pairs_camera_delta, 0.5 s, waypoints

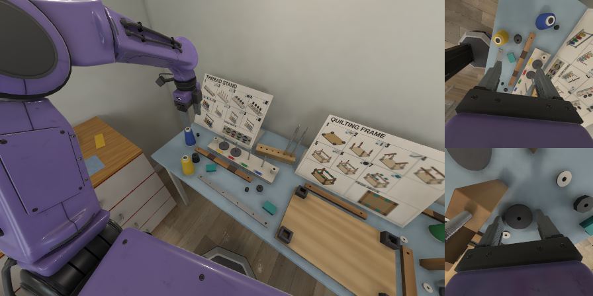R 696 448 434, 0 65 76, 28 73 -62, 68. L -115 -118 570, 0 64 77, 40 -70 59, 69. Base. Camera 1442, 0 -64 -76

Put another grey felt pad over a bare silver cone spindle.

R: position x=+0 y=+5 z=+5 rotation rx=+0.1 ry=-0.1 rz=-0.2 | L: position x=+0 y=+0 z=+0 rotation rx=+0.0 ry=+0.0 rz=+0.0 | base forward=+0 left=+0 turn_left=+0.0
